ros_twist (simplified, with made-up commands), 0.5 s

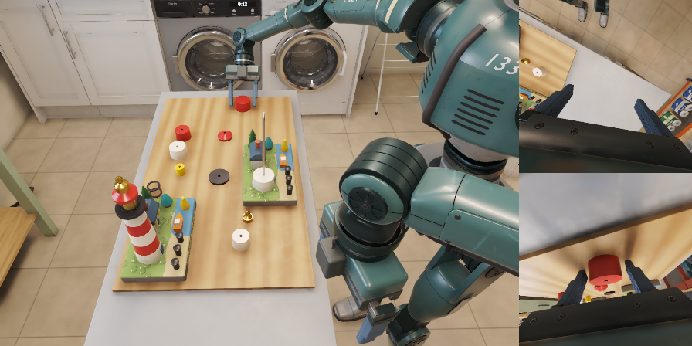R 370 -579 881, 20 59 -78, -95 32 0, 68. L 420 240 1149, 0 0 -100, 0 100 0, 110. Base. Camera 582 422 1595, -18 -67 -72, -96 27 -1

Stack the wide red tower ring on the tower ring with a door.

right_twist: {linear: {x: 0.000, y: 0.000, z: 0.010}, angular: {x: 0.00, y: 0.00, z: 0.00}}
right_gripper: {position: 0.044}
left_twist: {linear: {x: 0.000, y: 0.000, z: 0.000}, angular: {x: 0.00, y: 0.00, z: 0.00}}
left_gripper: {position: 0.110}
cmd_vel: {linear: {x: 0.000, y: 0.000}, angular: {z: 0.000}}
